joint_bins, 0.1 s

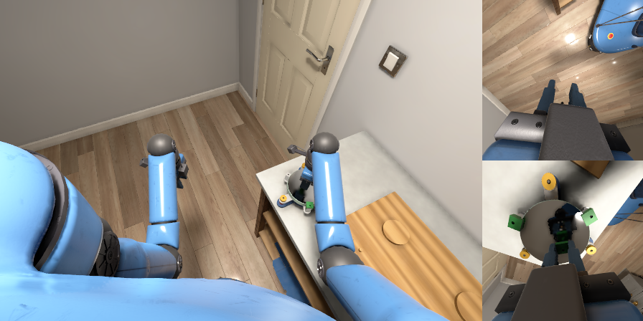R joints -16 23 83 0 -106 117, 549 -80 110, -1 0 -100, -98 19 1, 23. L joints 25 3 108 2 -109 -108, 420 364 98, 4 -1 -100, -99 -10 -4, 30. Torso joints 798. Base. Camera 98 22 852, 53 17 -83, 31 -95 0

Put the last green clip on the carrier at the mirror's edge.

123 138 111 128 135 139 1 128 128 128 128 128 128 82 128 128 128 128
